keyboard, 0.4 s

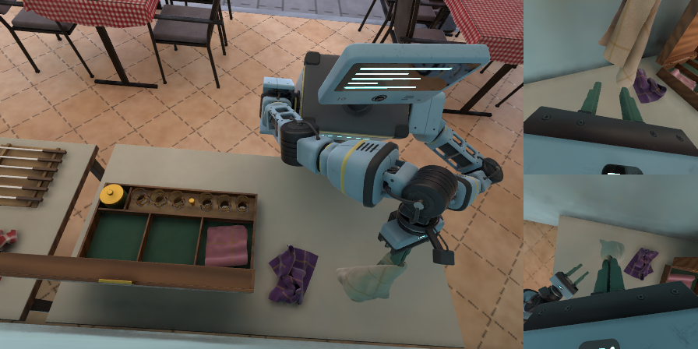R 341 602 146, 12 94 -32, -93 0 -36, 2. L 472 837 230, -60 38 -70, -76 0 65, 34. Base. Camera 1022, 5 86 50, 100 -6 0

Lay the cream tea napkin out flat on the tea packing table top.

R> a1 q11 x2 L> d5 r4 s4 e4
